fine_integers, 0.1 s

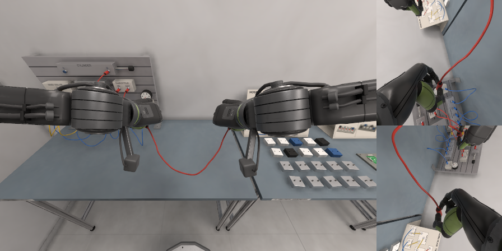R 422 -142 1180, 55 -48 -69, 56 82 -13, 3, tips 18 34 106, 19 58 108, 6 45 63, -10 42 56, -22 41 51. L 435 147 1176, 54 48 -69, -59 80 10, 3, tips 17 -33 106, 18 -58 108, 7 -45 64, -10 -43 57, -21 -41 52. Base. Head 0 40. Camera 108 0 1445, 76 0 -65, 0 -100 0
42189,-14212,117981,6376,22850,-4430,282,1818,3352,10630,1863,5775,10795,633,4492,6326,-987,4249,5642,-2172,4130,5124,43452,14714,117604,-6900,22726,4219,278,1746,-3347,10632,1842,-5785,10799,668,-4464,6395,-998,-4262,5692,-2136,-4099,5194,0,0,0,-5,7002

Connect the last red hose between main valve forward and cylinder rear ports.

41896,-12922,121124,4728,23210,-4198,0,1815,4103,10279,1959,4927,10344,633,4488,6268,-1002,4227,5666,-2122,4131,5159,42617,13841,121001,-5426,23150,4084,0,1751,-3624,10510,1869,-5357,10586,667,-4464,6366,-1012,-4289,5686,-2096,-4102,5200,-1,0,-1,2,7003
